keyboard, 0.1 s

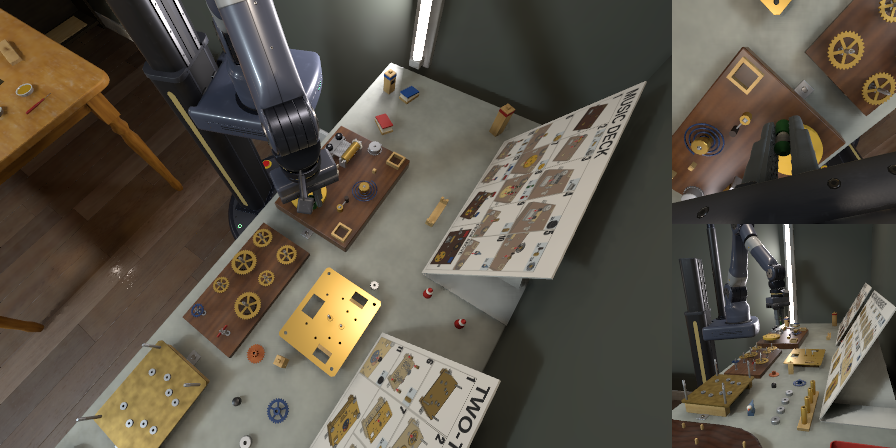R -95 594 327, 0 100 -1, -91 -1 -42, 13. Base. Camera 720, -7 90 42, 100 8 0

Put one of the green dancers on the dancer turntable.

> a15 f1 w19 x6
